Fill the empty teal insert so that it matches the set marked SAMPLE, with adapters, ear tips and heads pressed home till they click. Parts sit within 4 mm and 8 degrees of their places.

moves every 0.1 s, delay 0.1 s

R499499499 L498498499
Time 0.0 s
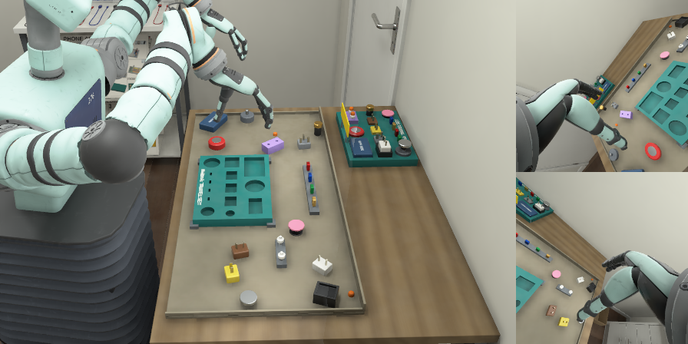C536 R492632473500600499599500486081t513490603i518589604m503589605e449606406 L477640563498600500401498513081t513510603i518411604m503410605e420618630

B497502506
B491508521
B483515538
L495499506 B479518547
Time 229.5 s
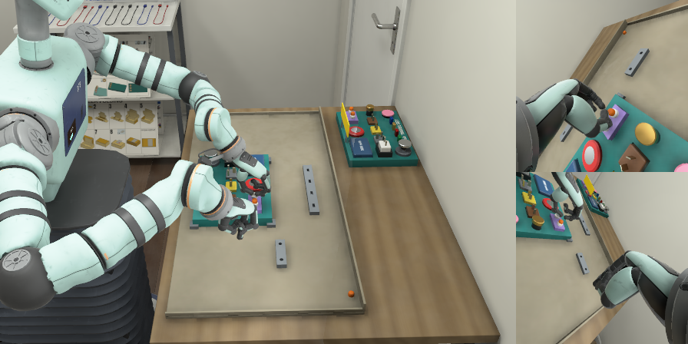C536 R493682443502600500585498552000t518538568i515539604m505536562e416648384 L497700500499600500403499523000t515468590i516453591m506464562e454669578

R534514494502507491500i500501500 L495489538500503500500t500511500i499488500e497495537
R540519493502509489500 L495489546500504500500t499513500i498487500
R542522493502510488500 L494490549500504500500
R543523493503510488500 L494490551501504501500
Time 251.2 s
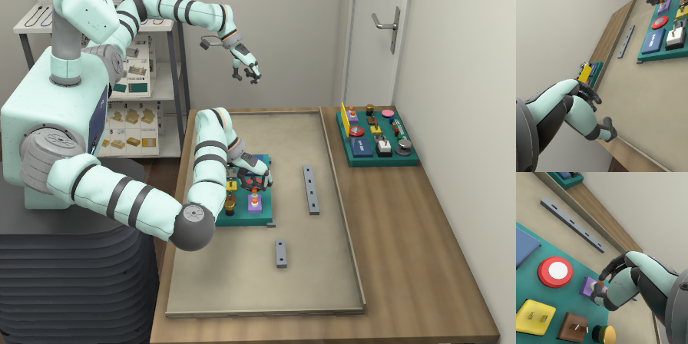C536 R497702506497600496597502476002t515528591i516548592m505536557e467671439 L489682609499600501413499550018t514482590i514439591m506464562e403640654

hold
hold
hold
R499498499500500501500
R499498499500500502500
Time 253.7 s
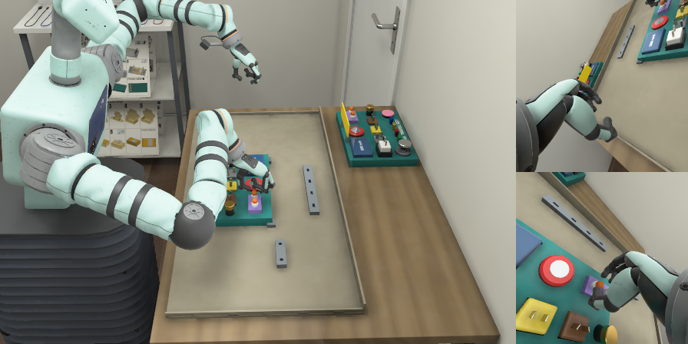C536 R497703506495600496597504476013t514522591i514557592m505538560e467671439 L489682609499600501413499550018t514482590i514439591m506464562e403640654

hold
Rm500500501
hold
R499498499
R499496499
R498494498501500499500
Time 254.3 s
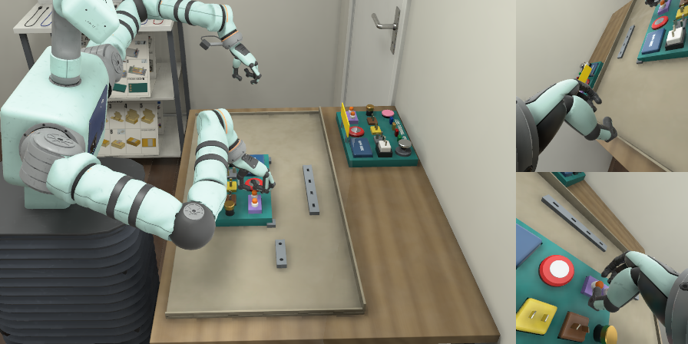C536 R497703506495600496597504476013t514521591i514557592m505537562e467671439 L489682609499600501413499550018t514482590i514439591m506464562e403640654

R498493498502500498500
R498494498502500497500
R498496498501500497500t501503500i501497500
R499497498t501505500i501495500
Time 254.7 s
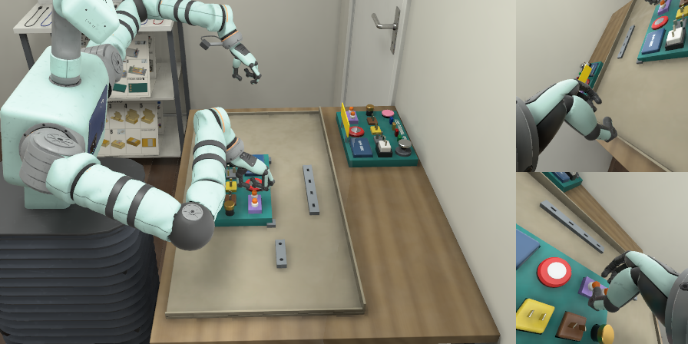C536 R496701505499600498597501476012t514522591i514557592m505537562e467670437 L489682609499600501413499550018t514482590i514439591m506464562e403640654

R499497498i501495500
R499498499i500495500
R499501499i500495500
R499503499t500502500i500495500
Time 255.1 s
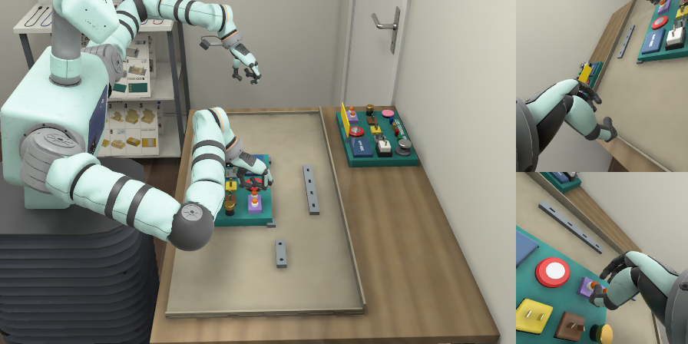C536 R496701505499600498597500476004t515526591i515550592m505537562e467671437 L489682609499600501413499550018t514482590i514439591m506464562e403640654

R499503500
R499503500t500503500
R498503500t500504500
R498502499t500499499
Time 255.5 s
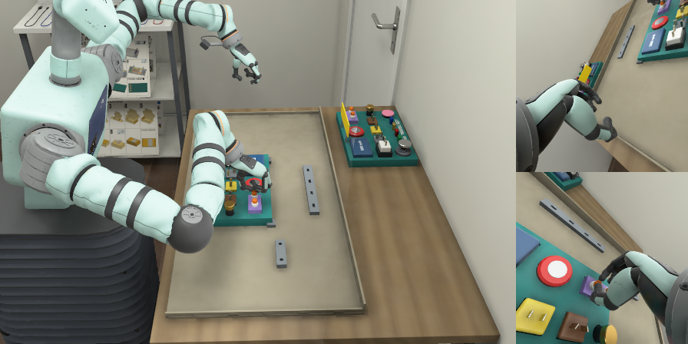C536 R496703505499600498597500476001t515529591i515548592m505537562e466672437 L489682609499600501413499550018t514482590i514439591m506464562e403640654

Rt500502498i501496498
R499499499i501495498m500500498
R499496499m500500497
R499492499t501504499
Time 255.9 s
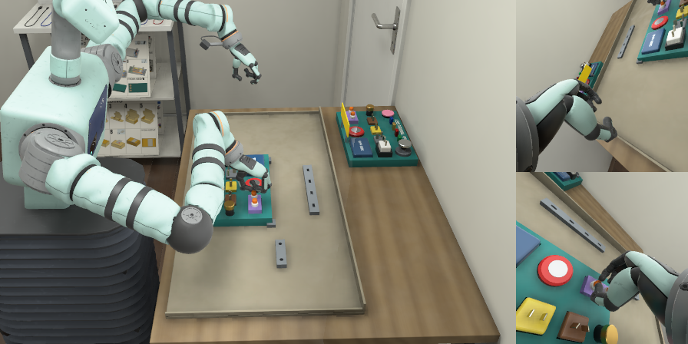C536 R496703505499600498597501476000t515529590i516545591m505537560e466672437 L489682609499600501413499550018t514482590i514439591m506464562e403640654

R498489499m500500497
R498491499t500502501i499504501m500500502
Rm500500502
hold
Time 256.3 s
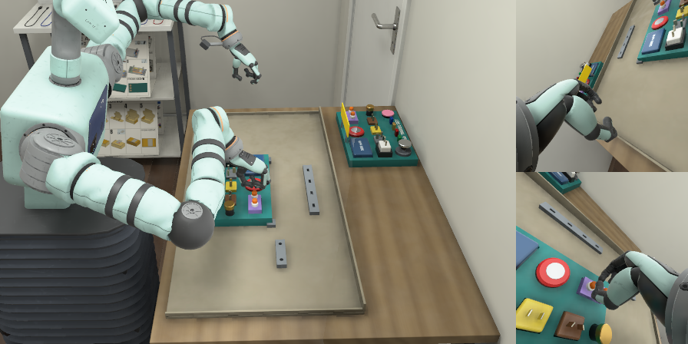C536 R496700505499600498597500476000t515532590i516546591m505537560e467669437 L489682609499600501413499550018t514482590i514439591m506464562e403640654

Ri500501501m500500502
R499498498501499500500
R498494491501496499500
R498490481500493499500t500497500i500503500e490508480
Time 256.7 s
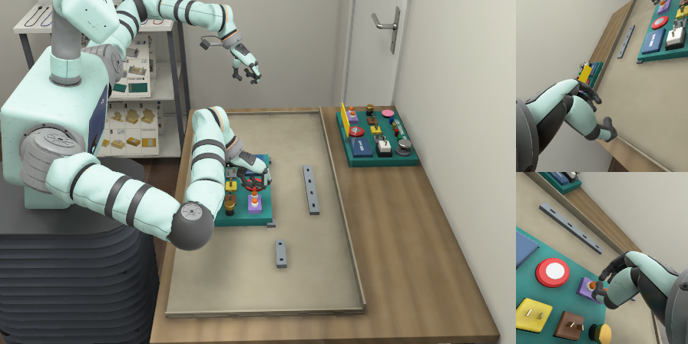C536 R496699504500600499598500479000t515532590i516547592m505537562e466670435 L489682609499600501413499550018t514482590i514439591m506464562e403640654

R497487468500488500500t500491500i499508500e482511468
R495486457500484501500t499486500i498513499e472511457
R494485452500483500500t498483501i497516499e465508453
R494485452500482500500t498483503i498517503e461504455
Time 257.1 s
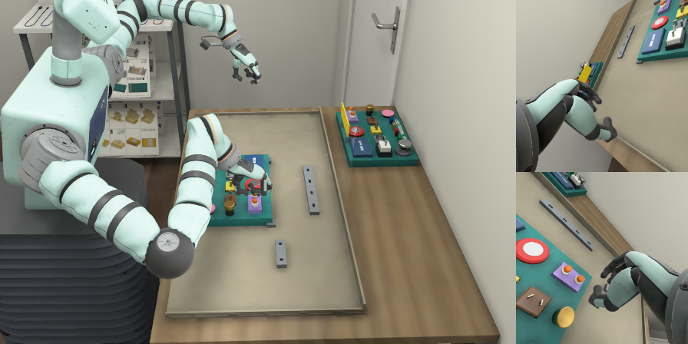C536 R495694487500600500600500500016t514519591i514560591m505537562e455674417 L489682609499600501413499550018t514482590i514439591m506464562e403639654

R494485451499481500500i499512503e458501458
R493485451499481500500t499493502e455499462
R493486451500482500500e455498467
R494485451500482500500t500498500e458498474
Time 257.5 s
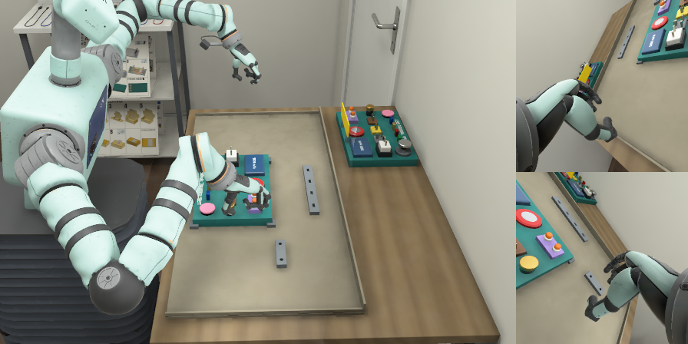C536 R492688465500600500596500529034t513508594i513571594m505537562e435673399 L489682609499600501413499550018t514482590i514439591m506464562e403640654

R494486453499482500500e464499481
R494487457499483500500e471501487
R495491467500487501500e481502493
R497495478499492501500e490502497
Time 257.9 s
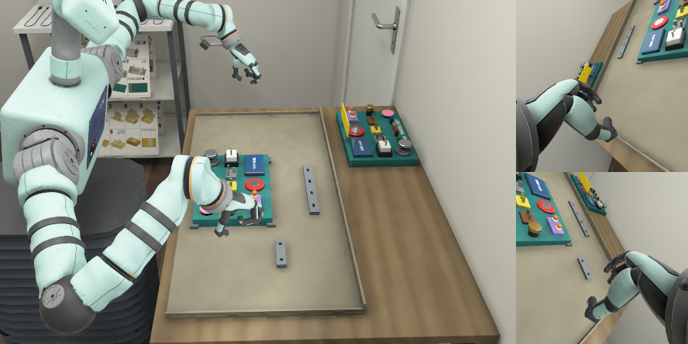C536 R490683447500600500586500551035t513507593i513572594m505537562e421673393 L489682609499600501413499550018t514482590i514439591m506464562e403640654

R498497489499496500500 L498499501
hold
R499499500
hold
